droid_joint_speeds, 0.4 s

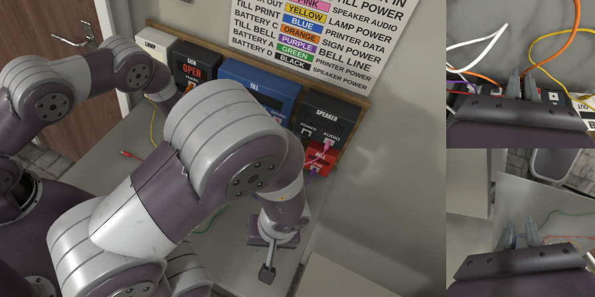R joints 30 -19 58 119 21 18 -76, 270 -282 206, 13 6 -99, -43 90 0, 24. L joints -18 57 28 74 58 -13 -42, 572 63 45, 49 4 -87, 0 100 5, 11. Torso joints 792. Base. Camera -50 -307 896, 57 26 -78, 48 -88 6

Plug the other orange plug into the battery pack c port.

[0.00, -0.01, 0.00, 0.00, 0.00, 0.00, -0.01, 0.74, 0.01, 0.16, -0.13, -0.04, 0.09, 0.02, -0.11, 1.00, 0.000, 0.000, 0.000, 0.000]
